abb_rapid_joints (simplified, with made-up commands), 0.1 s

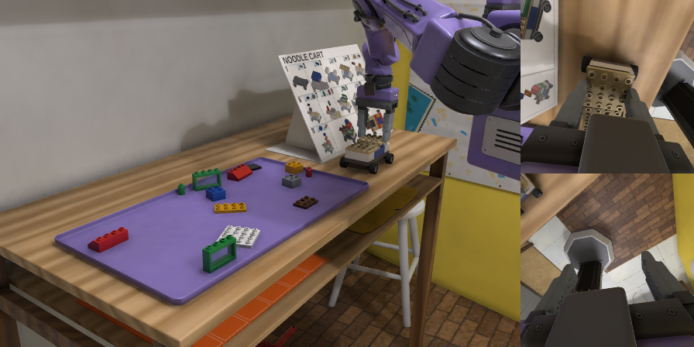R joints 161 56 43 116 -16 -112 82, 401 -257 303, 0 0 -100, 0 -100 0, 94. L joints 114 -8 42 62 -19 -75 3, 563 -28 76, 0 0 -100, -91 -41 0, 57. Torso joints 705. Camera -408 861 424, 82 -47 -34, -49 -87 0
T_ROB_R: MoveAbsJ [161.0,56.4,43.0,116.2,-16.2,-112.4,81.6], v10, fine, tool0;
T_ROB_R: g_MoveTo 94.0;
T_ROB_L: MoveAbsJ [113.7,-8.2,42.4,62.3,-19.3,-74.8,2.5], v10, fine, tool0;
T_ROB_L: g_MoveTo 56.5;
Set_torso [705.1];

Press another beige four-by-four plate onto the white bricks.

T_ROB_L: MoveAbsJ [113.5,-8.1,42.1,62.8,-19.7,-74.2,2.4], v30, fine, tool0;
T_ROB_L: g_MoveTo 46.5;
